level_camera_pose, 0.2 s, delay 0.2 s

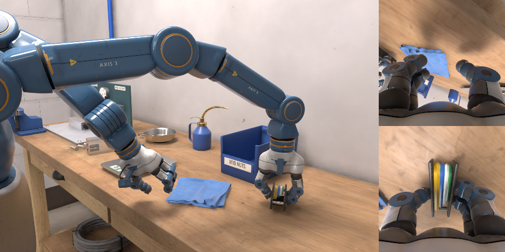R 229 347 741, 0 100 0, 95 0 -32, 30, tips 0 -27 115, 15 25 117, -15 26 118. L -85 326 745, 47 84 28, -86 36 36, 47, tips 0 36 116, 15 -33 117, -15 -34 117. Camera 385, 0 23 97, 100 0 0
R557587435500600500595500468030t500500500i500500500m500500500 L479581436547584528414536536047t500500500i500500500m500500500

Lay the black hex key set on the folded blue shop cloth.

R557583434500600500595500468015t500515492i500486493m500486493 L479581436547584528414536536046m500501501
